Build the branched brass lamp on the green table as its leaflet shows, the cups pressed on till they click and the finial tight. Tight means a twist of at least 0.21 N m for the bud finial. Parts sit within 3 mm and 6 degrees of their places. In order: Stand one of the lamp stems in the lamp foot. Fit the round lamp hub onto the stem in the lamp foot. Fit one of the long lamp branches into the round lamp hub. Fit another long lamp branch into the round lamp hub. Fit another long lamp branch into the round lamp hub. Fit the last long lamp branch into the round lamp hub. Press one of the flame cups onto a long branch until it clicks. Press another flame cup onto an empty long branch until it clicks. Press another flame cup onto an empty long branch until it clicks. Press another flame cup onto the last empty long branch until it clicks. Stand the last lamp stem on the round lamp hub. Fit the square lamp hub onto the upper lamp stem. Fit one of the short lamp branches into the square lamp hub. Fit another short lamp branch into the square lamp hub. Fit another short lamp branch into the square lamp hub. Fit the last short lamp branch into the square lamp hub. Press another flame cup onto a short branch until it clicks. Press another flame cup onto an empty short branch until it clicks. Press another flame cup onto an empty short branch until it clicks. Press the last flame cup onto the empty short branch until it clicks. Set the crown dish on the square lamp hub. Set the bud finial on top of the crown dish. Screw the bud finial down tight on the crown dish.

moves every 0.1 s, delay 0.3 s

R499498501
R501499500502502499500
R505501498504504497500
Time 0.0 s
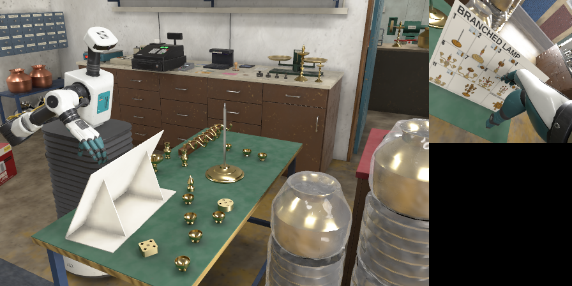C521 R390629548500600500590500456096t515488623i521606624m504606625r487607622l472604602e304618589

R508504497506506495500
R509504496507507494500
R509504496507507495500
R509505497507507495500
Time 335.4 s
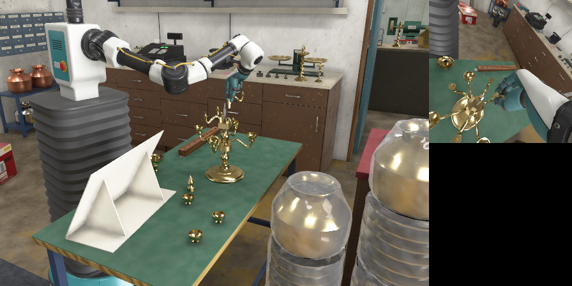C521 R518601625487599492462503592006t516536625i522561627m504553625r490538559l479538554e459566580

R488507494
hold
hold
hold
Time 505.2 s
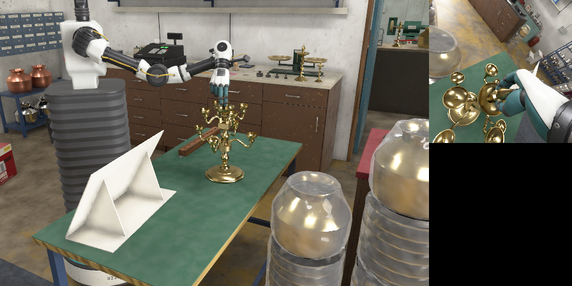C521 R509600619499600500488500401018t509530623i524565626m506561624r490543556l478542551e437577654

Rt505488501i500511500m500514501r500498504l500499504
Rt508487501i500508500m500515501r500499504l500499503
Rt506492500m500510501r500498507l501498506
Rt503498500m500502501l500499503
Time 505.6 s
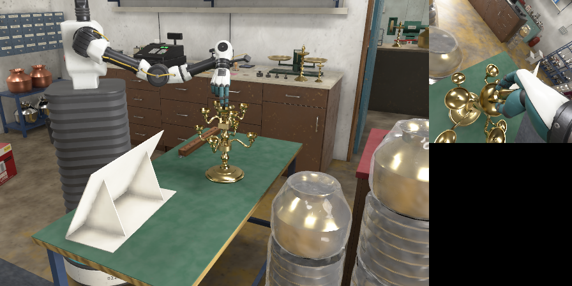C521 R510600619499600500488500401027t508526623i524569626m506566624r490543556l478542551e437577654

Rr500500504l500500503
Rr500500502l500500502
Rm500499500r500500502
R499498500500498500500
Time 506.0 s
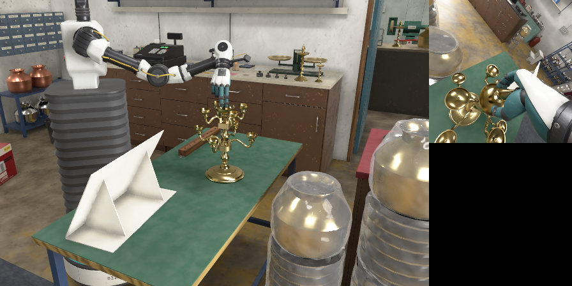C521 R510600619500600500488500401046t515516624i524576626m506578625r490541563l478540557e437577653

R499498500500490500500l501500501
R498498501500481499500r500499501
R498498501500469499500
R498498501500459500500
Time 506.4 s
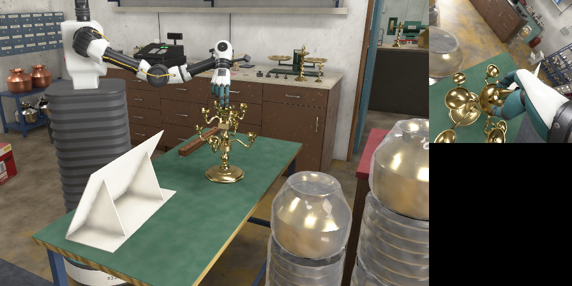C521 R510600619499600500494500400045t515517624i524576626m506576625r490541565l478540558e436579653

R498498501500453500500
R499498500500451500500
R499498501500450500500
R499498501500449500500
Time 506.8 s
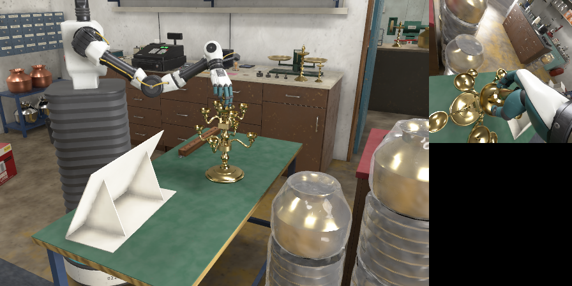C521 R509600619500600500540501408045t515517624i524576626m506576625r490540566l479540559e430588649

R499498501501448499500
R499498501501448500500
R498498501501449500500
R499498501501449500500
